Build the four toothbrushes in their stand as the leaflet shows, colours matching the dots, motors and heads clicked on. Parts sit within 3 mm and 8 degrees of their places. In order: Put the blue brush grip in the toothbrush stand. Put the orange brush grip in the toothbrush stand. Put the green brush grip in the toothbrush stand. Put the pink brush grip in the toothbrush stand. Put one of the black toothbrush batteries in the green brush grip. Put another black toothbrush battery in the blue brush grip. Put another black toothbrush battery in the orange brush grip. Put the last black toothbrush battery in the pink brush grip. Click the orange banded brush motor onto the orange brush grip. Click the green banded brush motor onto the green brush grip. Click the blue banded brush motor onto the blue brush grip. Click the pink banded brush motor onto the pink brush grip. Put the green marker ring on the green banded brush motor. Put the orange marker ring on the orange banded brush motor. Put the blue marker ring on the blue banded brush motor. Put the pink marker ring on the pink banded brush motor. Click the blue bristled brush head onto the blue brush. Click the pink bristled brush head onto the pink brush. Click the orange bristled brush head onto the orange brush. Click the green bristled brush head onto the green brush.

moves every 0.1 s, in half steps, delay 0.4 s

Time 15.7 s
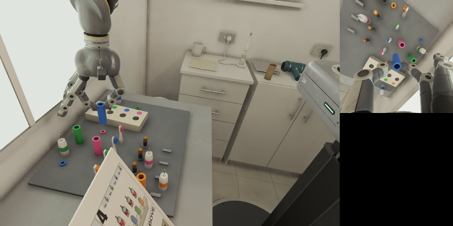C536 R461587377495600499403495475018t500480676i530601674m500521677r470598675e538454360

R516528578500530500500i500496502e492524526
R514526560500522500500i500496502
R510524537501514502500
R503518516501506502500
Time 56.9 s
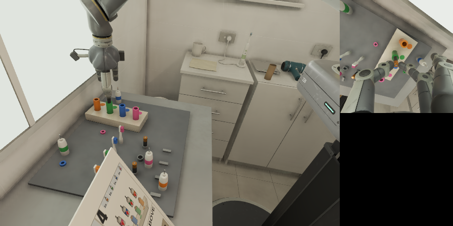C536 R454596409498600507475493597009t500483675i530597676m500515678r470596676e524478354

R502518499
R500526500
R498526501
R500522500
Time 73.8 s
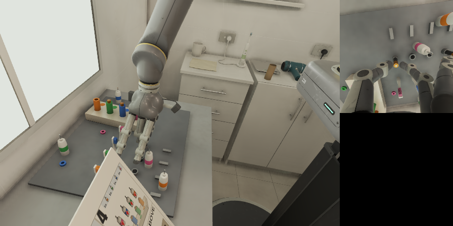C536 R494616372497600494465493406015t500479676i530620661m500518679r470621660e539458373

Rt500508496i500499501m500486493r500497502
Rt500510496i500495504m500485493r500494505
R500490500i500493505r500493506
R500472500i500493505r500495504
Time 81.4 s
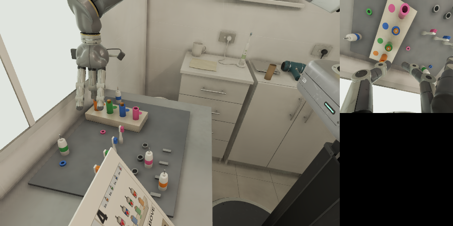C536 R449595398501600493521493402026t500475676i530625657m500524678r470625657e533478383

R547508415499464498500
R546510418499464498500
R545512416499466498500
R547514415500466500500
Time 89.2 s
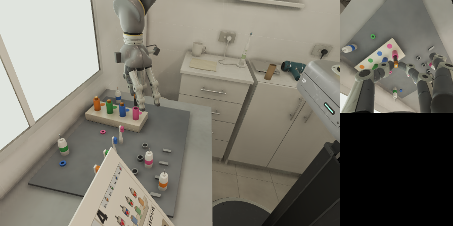C536 R481593403504600495560493420008t500482675i530594676m500514678r470596676e550458392

R500506500
R500504500
R500504500
hold
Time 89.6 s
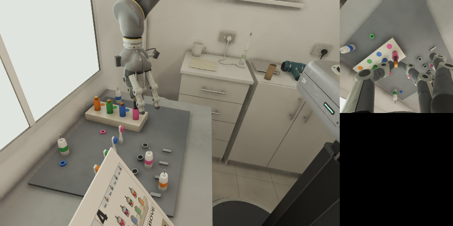C536 R481595403504600495560493421008t500482675i530594676m500514678r470596676e549459392

hold
R503500501498500501500
hold
R500500500
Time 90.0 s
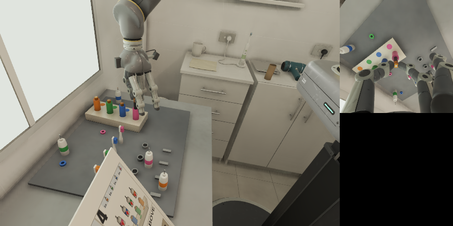C536 R481596403504600495560493420008t500482675i530594676m500514678r470596676e549459392

hold
R499508498
R500518500
R501524502
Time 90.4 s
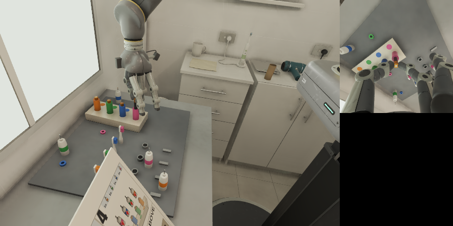C536 R481597403504600494560493420008t500482675i530594676m500514678r470596676e549460393

R500524500
R500522500
R500518500
R500512500
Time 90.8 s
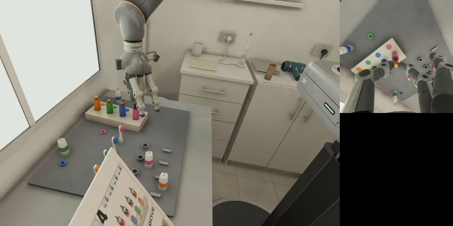C536 R481599403504600494560493421008t500482675i530594676m500514678r470596676e548461393

R500506500
hold
hold
Rt500507498m500489496r500499500
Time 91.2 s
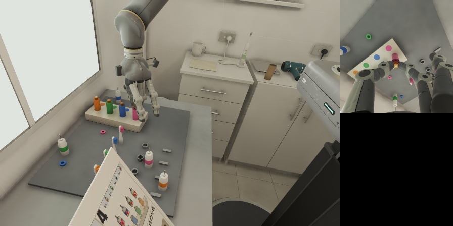C536 R481604403504600494560493421008t500482675i530594676m500514678r470596676e546464394

Rt500502499m500496499
Rt500499500m500501500r500501500
Rt500498500m500502500r500501500
Rt500497500m500503500
Rt500496500m500504500
Rt500489500i500515492m500511500r500514492
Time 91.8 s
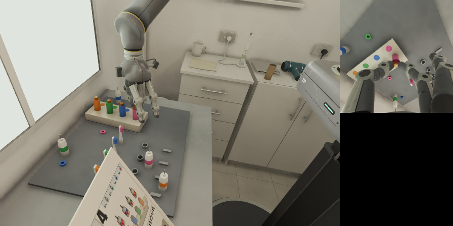C536 R481604403504600494560493421009t500482676i530594676m500515678r470595676e546465394

Rt500491500i500520489r500517490
Ri500522487r500517490
Ri500517488r500515490
Ri500512491r500512491
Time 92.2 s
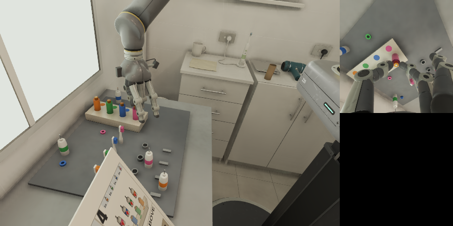C536 R481604403504600494560493421017t500478676i530594676m500519678r470596676e546465394

Rt500499500r500510492
R500498500i500504496
R501484497
R504470489i500501499
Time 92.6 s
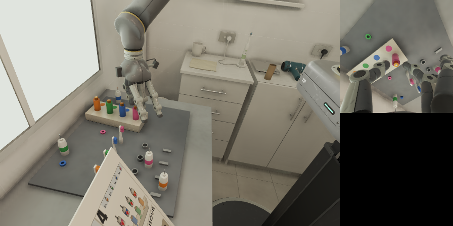C536 R481604403504600494560493421033t500471676i530618662m500527678r470617664e546465394

R515466469i500505496
R525470445i500505496
R532478424502498499500i500503497
R537488413
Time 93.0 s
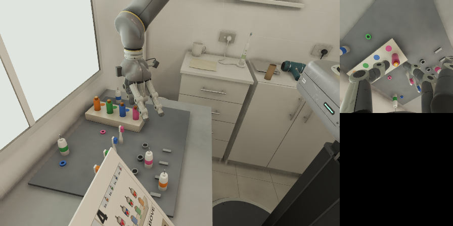C536 R481602402504600494560493421034t500470676i530621661m500528678r470624658e547462393

R541496407500498500500
R541500407i500503497
R540504409500498500500
R540508409
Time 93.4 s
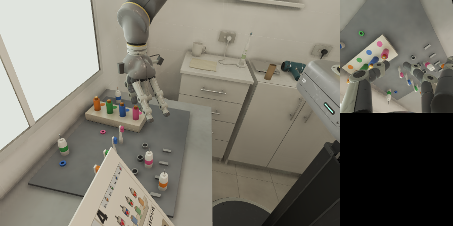C536 R487596389504600495561494421034t500470676i530624658m500528678r470624657e550452385

R539510408
R540510409499498498500
R540510409e490486439
R540512409500498500500e488488435
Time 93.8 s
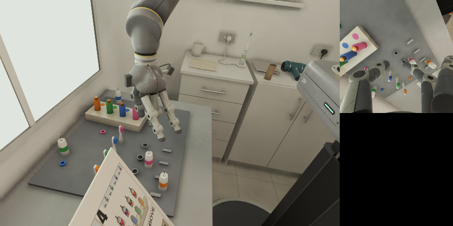C536 R495597371503600496562495421034t500470676i530622659m500528678r470624657e550447378

R536514415
R532514426500498500500
R524512445
R517510466
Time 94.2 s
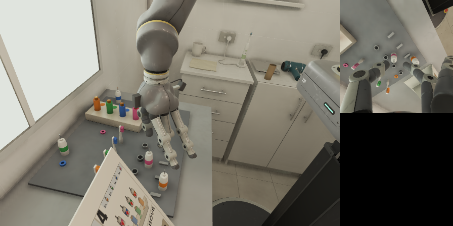C536 R504599351504600496562494422034t500470676i530622659m500528678r470624657e548444366

R509510485
R503508497
R498504501
hold
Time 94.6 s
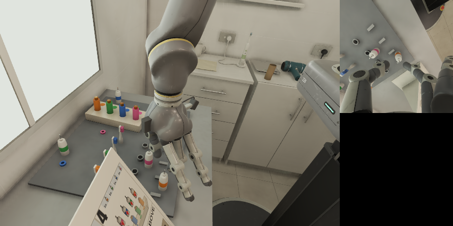C536 R510602335503600496563495423034t500470676i530622659m500528678r470624657e546443354

R500500500
hold
R500502500
R500510500
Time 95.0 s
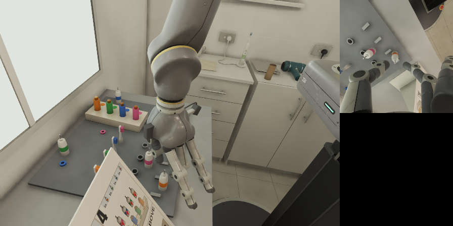C536 R511604333503600496563495423034t500470676i530622659m500528678r470624657e545444353

R498520501
R498530501
R498536501
R500536500
R500530500
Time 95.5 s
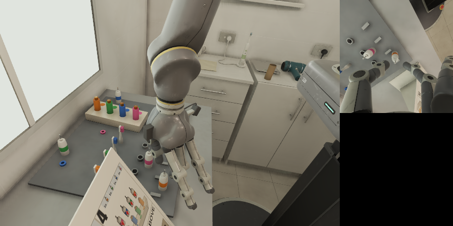C536 R511605333503600496563495423034t500470676i530622659m500528678r470624657e543446352

R500522500
R500516500
hold
R500502500
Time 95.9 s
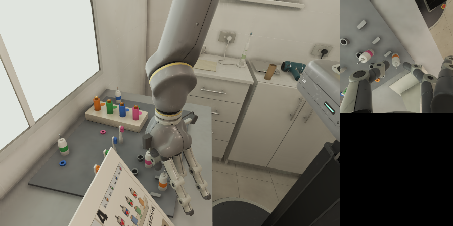C536 R511613333504600496563494423034t500470676i530622659m500528678r470624657e538451351

hold
hold
Rt500505500i500502498m500495500
hold
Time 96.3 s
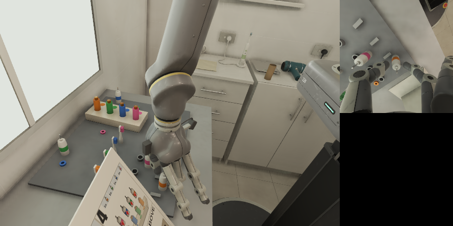C536 R511616333504600496563495423034t500470676i530622659m500528678r470624657e537453351

Rt500505500m500495500
Rt500505500m500495500
Rt500505500m500495500
Rt500505500m500495500
Rt500505500m500495500
Rt500503499m500494498
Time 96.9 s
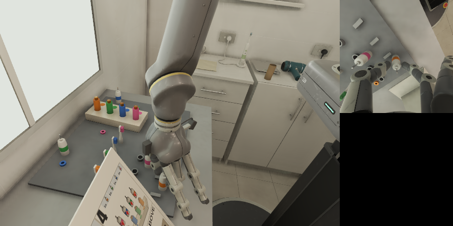C536 R511616333503600496563495423025t500474676i530621660m500523678r470624657e537453350

Rt500510496i500499500m500483493r500495504
Rt500516493i500496503m500473487r500493506
R500490500t500518492i500493506m500472486r500493506
R500470500t500519492i500494504m500471486r500492506
R494448507500502500500i500496503m500472487r500492506
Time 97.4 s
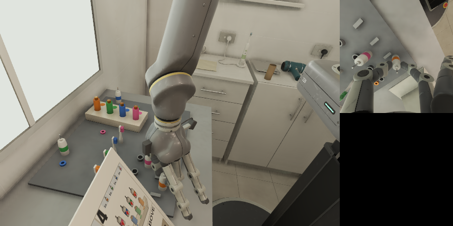C536 R511616333503600496563495423018t500478676i530621660m500520679r470624657e537453350

R485428520500506500500i500496503r500492506
R470422536500510500500i500494504r500492505
R455428551500516500500i500497502r500492505
R443442563499522498500
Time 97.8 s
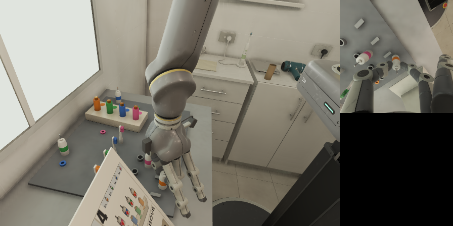C536 R511613333503600496563495423015t500479675i530613667m500518678r470617664e539451351

R437454570499524498500i500499500r500493504
R434464574500526500500e507504530
R433472576500528500500i500498501e498510525
R432478577500528500500i500495503r500497501e490518526
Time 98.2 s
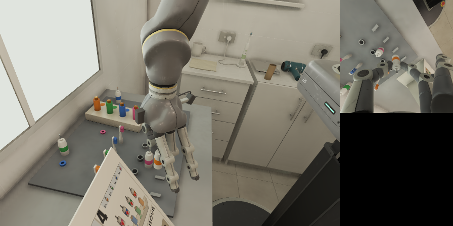C536 R503595342502600496555495417015t500480675i530607671m500518678r470606671e549441361

R429482580500526500500e486524528
R431486580500526500500r500497501
R430488578501528502500r500496501
R431492580501528502500
